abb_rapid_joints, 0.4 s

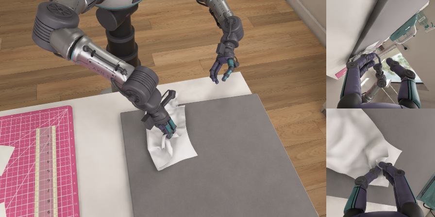R joints 127 58 35 77 -62 -49 9, 429 -361 911, 39 9 -92, 92 -9 38, 0, tips 0 -4 97, 8 2 98, -8 3 98. L joints 73 1 103 46 132 34 -24, 466 -133 921, 23 -93 -29, 74 -3 67, 18, tips 0 15 96, 8 -14 97, -8 -14 97. Torso joints 275. Camera 583 -679 1510, -28 51 -82, 85 52 3
T_ROB_R: MoveAbsJ [126.5,57.6,34.8,77.2,-62.4,-49.3,9.2], vmax, fine, tool0;
T_ROB_R: g_MoveTo 0.0;
T_ROB_R: Set_thumb [0.0,-3.9,97.4];
T_ROB_R: Set_index [7.6,2.3,97.8];
T_ROB_R: Set_middle [-7.6,2.7,98.4];
T_ROB_L: MoveAbsJ [72.7,0.8,103.5,46.4,131.7,34.4,-23.7], vmax, fine, tool0;
T_ROB_L: g_MoveTo 17.9;
T_ROB_L: Set_thumb [0.0,15.0,96.0];
T_ROB_L: Set_index [7.6,-14.2,97.0];
T_ROB_L: Set_middle [-7.6,-14.2,97.0];
Set_torso [274.9];

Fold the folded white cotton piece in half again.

T_ROB_R: MoveAbsJ [129.9,65.8,33.8,84.4,-67.2,-44.6,-0.8], vmax, fine, tool0;
T_ROB_R: Set_thumb [0.0,10.3,89.8];
T_ROB_R: Set_index [7.6,-8.5,92.2];
T_ROB_R: Set_middle [-7.6,-10.7,91.8];
T_ROB_L: Set_thumb [0.0,14.5,96.6];
T_ROB_L: Set_index [7.6,-13.9,97.1];
T_ROB_L: Set_middle [-7.6,-13.9,97.1];
